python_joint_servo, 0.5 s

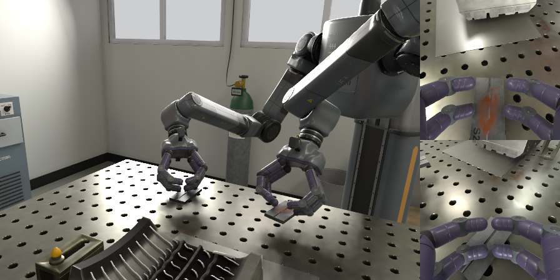R joints 21 11 -24 97 60 -82 37, 646 46 26, 7 76 -64, 100 -9 0, 4, tips 22 -12 156, 22 12 156, -22 12 156, -22 -13 156. L joints -54 134 31 138 -135 73 41, 465 262 53, 55 33 -76, 51 -86 0, 40, tips 22 30 156, 22 -29 156, -22 -32 156, -22 30 155. Torso joints 667. Camera 845 836 402, -31 -91 -27, -95 31 4
right.servo_j([0.366, 0.191, -0.413, 1.690, 1.054, -1.427, 0.638])
right.gripper.move(0.004)
right.move_thumb(0.022, -0.012, 0.156)
right.move_index(0.022, 0.012, 0.156)
right.move_middle(-0.022, 0.012, 0.156)
right.move_ring(-0.022, -0.013, 0.156)
left.servo_j([-0.940, 2.338, 0.534, 2.411, -2.352, 1.282, 0.712])
left.gripper.move(0.040)
left.move_thumb(0.022, 0.030, 0.156)
left.move_index(0.022, -0.029, 0.156)
left.move_middle(-0.022, -0.032, 0.156)
left.move_ring(-0.022, 0.030, 0.155)
torso.move(0.667)

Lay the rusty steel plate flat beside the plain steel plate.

right.servo_j([0.363, 0.189, -0.412, 1.683, 1.056, -1.423, 0.632])
right.gripper.move(0.005)
right.move_index(0.022, 0.013, 0.156)
right.move_middle(-0.022, 0.013, 0.157)
right.move_ring(-0.022, -0.014, 0.158)
left.servo_j([-0.887, 2.367, 0.515, 2.437, -2.464, 1.069, 0.500])
left.move_index(0.022, -0.030, 0.156)
left.move_middle(-0.022, -0.014, 0.146)
left.move_ring(-0.022, 0.014, 0.147)
torso.move(0.665)
